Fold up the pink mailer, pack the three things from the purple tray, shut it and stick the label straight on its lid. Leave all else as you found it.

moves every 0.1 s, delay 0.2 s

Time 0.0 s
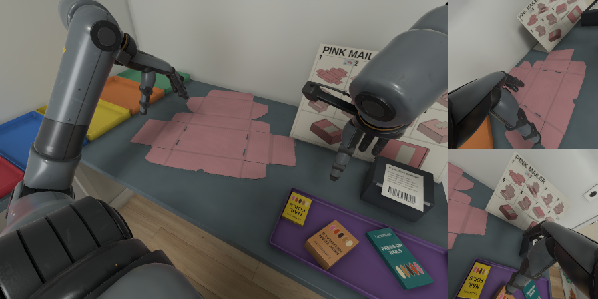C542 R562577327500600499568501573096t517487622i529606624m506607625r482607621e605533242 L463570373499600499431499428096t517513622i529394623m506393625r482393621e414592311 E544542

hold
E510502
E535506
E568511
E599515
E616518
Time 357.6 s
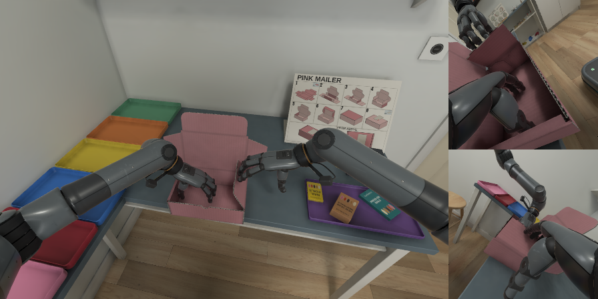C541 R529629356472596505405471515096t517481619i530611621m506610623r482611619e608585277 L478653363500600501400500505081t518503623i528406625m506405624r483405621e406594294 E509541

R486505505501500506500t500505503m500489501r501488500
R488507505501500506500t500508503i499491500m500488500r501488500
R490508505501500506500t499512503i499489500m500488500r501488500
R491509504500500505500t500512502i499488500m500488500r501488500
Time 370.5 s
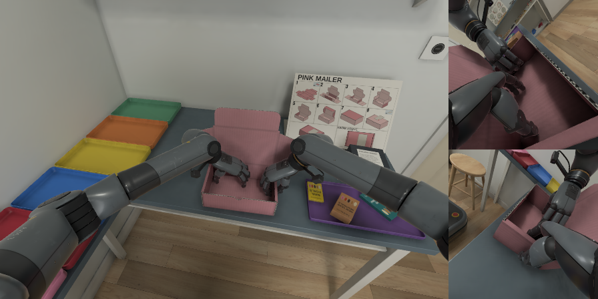C541 R548652365512599498402512515004t517546622i525566624m506567623r486567620e599581287 L507651377499599517400498506080t517502624i528405625m506405625r483405621e428595306 E509541

hold
hold
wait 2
L500500499
hold
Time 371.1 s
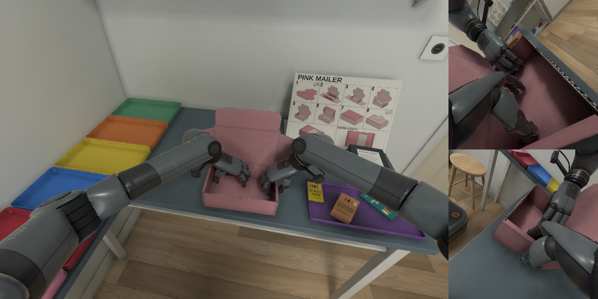C541 R548652365512599498402513515004t517546622i525566624m506567623r486567620e599581287 L507651377499599517400498506080t517502624i528405625m506405625r483405621e428595306 E509541

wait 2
R500503500t502512495i499493498m500497499r500498500
R498503501t499500500i500499500m500499500r500499500
R496503501t500499500i500501500m500501500r500501500
R495502501t500499499i500502500m500502500r500502500
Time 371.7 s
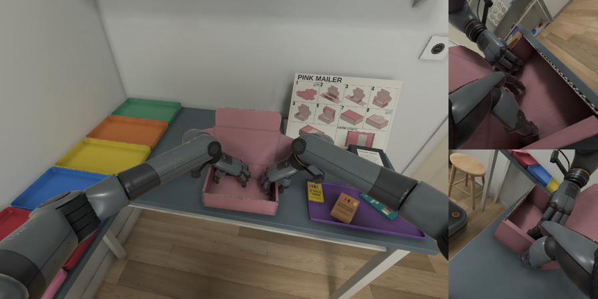C541 R548652365512599498402513515005t517545622i525566624m506567623r486567620e599581287 L507651377499599517400498506080t517502624i528405625m506405625r483405621e428595306 E509541

R496501501t500500499i500503500m500503500r500503500
R498500500t500498499i500503500m500504500r500504500
Rt500485501i501510501m500509501r499509500
Rt500472501i501515501m500515501r499512501
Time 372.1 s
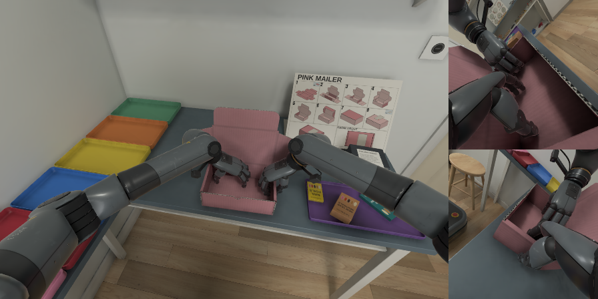C541 R546653365513599498402513515010t517542622i526569624m506569623r485569620e598581287 L507651377499599517400498506080t517502624i528405625m506405625r483405621e428595305 E509541

R500500500t500474501i501515500m500515501r499513501
Ri501508500m500509501r499508500
Rt500494500i500501500m500502500r500502500
Ri500497500m500498500r500498500
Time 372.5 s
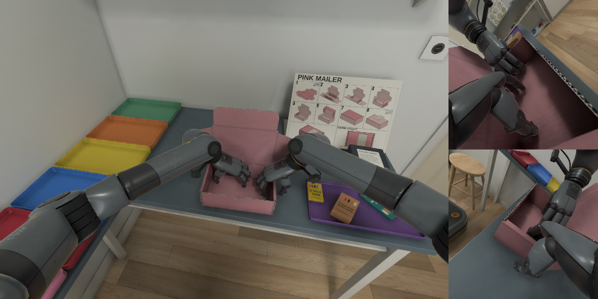C541 R546653365513599498402513515050t517517623i527584624m506584624r484582621e598581288 L507651377499599517400498506080t517502624i528405625m506405625r483405621e428595305 E509541

R500499499i500496500m500496500r500497500
R500498498t500499500i500496500m500495500
Ri500498500
Rr500499500
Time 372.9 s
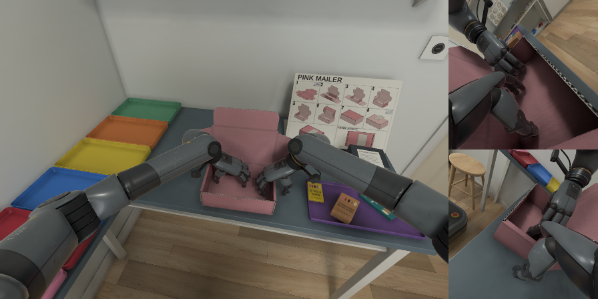C541 R546653365513599498402513515052t517514623i527582624m506583624r484581621e598581287 L507651377499599517400498506080t517502624i528405625m506405625r483405621e428595305 E509541

hold
hold
R500490498t500496500i500504500m500504500r500504500 L501492498498500500500
R499480496t500491500i501509500m500509500r499509500 L502485495497500500500
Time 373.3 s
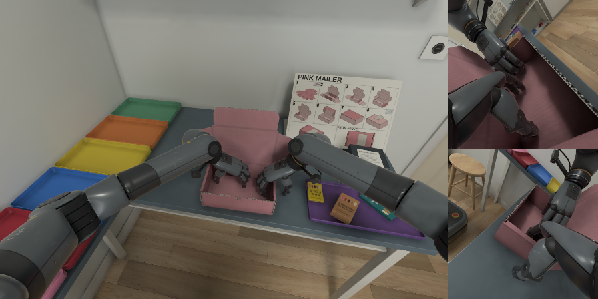C541 R546652365513599498402513515050t517513623i527580625m506580624r484580621e598581287 L507651377499599517400498506080t517502624i528405625m506405625r483405621e428595305 E509541

R499474495t500486500i501514500m500514500r499514500 L501481494496500500500
R500473496t500487500i501513500m500513500r499513500 L500481494495500500500
R502471496501501502500t500491500m500509500 L498480495495500500500
R504471495501503503500e515486492 L496479494495500500500
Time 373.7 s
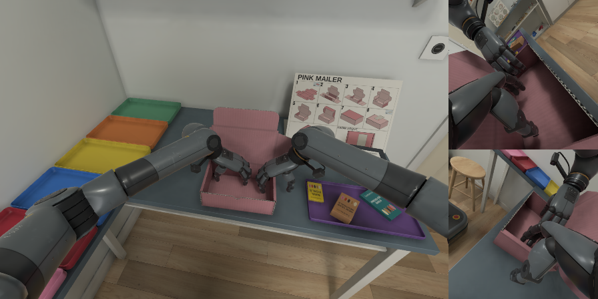C541 R546642363513599498402513515076t516501623i528593625m506593624r483593621e602577286 L508644375499599511400499506080t517502624i528405625m506405625r483405621e427593307 E509541

R510475494500504504500 L494477493495500501500
R516481494500505504500 L492477493495500501500
R525489494500506503500 L489480494495500500500
R532493494500507502500 L487482495496499499500e487491499
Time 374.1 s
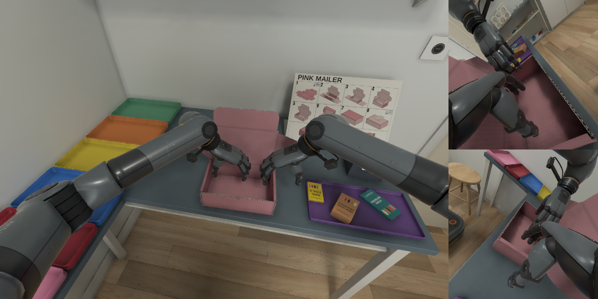C541 R550632361508600499403508521084t516496623i528597625m506597624r483597621e609573281 L505634371499600504400498506080t517502624i528405625m506405625r483405621e424589307 E509541

R536496494500508502500 L484485495497498498500
R536497493501509502500 L481486496499498497500
R535500492501509501500 L477488498499497496500
R534503492500510501500 L474490500499497496500
